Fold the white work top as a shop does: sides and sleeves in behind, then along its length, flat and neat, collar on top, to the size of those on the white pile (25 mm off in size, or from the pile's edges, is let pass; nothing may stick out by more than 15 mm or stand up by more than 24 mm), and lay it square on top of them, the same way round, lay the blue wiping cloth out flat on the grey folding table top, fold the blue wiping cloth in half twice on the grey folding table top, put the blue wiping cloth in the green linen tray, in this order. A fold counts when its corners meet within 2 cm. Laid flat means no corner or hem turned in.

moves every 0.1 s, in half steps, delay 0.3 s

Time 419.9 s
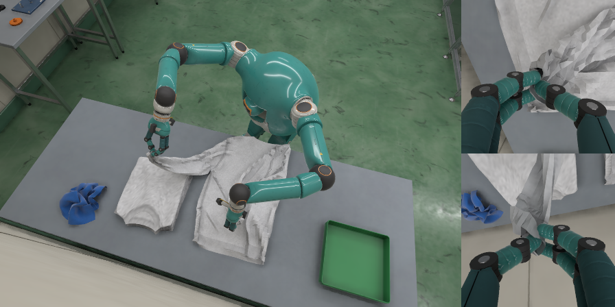C562 R424728370469581450586501449000t500495643i512506646m488505645e442698472 L501769307492598481552520583000t500504642i512494645m488493645e579715336

L485558460
L487548466
L492538477500500500500
L497518488
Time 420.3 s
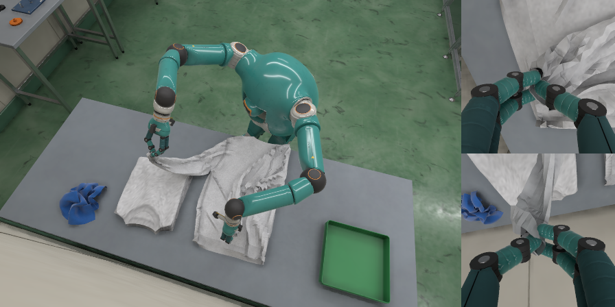C562 R424728370469581450586501449000t500495643i512506646m488505645e442699472 L497783298493598481552520583000t500504642i512494645m488493645e572721336

hold
L500500500
hold
hold
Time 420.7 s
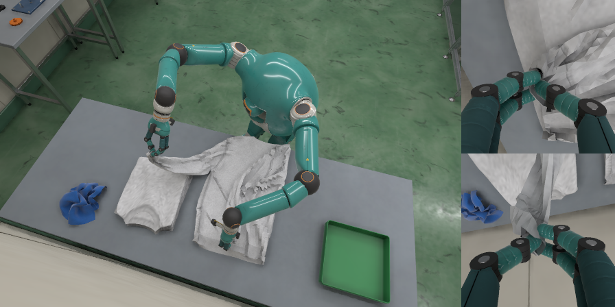C562 R424728370469581450586501449000t500495643i512506646m488505645e442699472 L496789294493598481552520583000t500504642i512494645m488493645e568725336

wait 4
L498506497
L497516492502500499500
L498526489506500498500
L495534486506500498500
L494536484506500498500
